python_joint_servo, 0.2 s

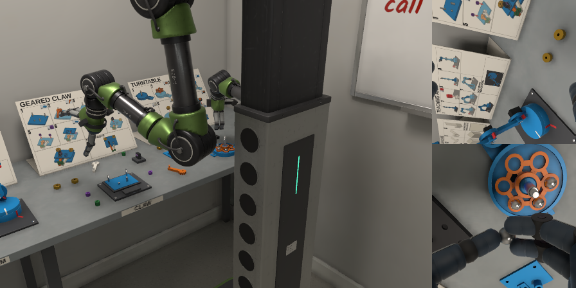R joints 0 -11 112 -21 -67 -146, 452 -261 98, 0 0 -100, -85 53 0, 5, tips 0 -12 129, 12 9 130, -12 12 131. L joints 19 -16 133 1 -100 -4, 464 341 232, 80 21 -56, -54 -14 -83, 126, tips 0 75 145, 12 -74 147, -12 -74 147. Torso joints 686. Base. Camera -733 751 692, 70 -59 -39, -65 -76 -1
right.servo_j([0.008, -0.189, 1.953, -0.374, -1.164, -2.551])
right.gripper.move(0.005)
right.move_thumb(0.000, -0.012, 0.129)
right.move_index(0.012, 0.009, 0.130)
right.move_middle(-0.012, 0.012, 0.131)
left.servo_j([0.331, -0.282, 2.314, 0.020, -1.751, -0.067])
left.gripper.move(0.126)
left.move_thumb(0.000, 0.075, 0.145)
left.move_index(0.012, -0.074, 0.147)
left.move_middle(-0.012, -0.074, 0.147)
torso.move(0.686)
base.move(0.000, 0.000, 0.000)

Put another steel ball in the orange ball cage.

right.servo_j([0.045, -0.294, 2.043, -0.350, -1.135, -2.590])
right.gripper.move(0.000)
right.move_thumb(0.000, -0.010, 0.128)
right.move_index(0.012, 0.007, 0.130)
right.move_middle(-0.012, 0.008, 0.129)
